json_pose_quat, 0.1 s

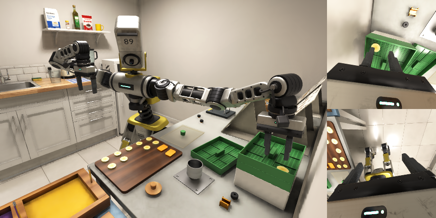R 281 -111 262, 0 0 -100, 0 -100 0, 110. L 238 757 174, 2 11 -99, -19 -98 -11, 40. Base. Camera 809 716 486, -78 -51 -35, -55 84 0
{"right": {"position": [0.281, -0.111, 0.262], "rotation": [0.000, 1.000, 0.000, 0.000], "gripper": 0.110}, "left": {"position": [0.238, 0.757, 0.174], "rotation": [0.055, -0.994, 0.094, -0.004], "gripper": 0.040}, "base": [0.000, 0.000, 0.000]}

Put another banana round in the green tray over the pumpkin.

{"left": {"position": [0.252, 0.715, 0.176], "rotation": [0.049, -0.994, 0.094, -0.006]}}
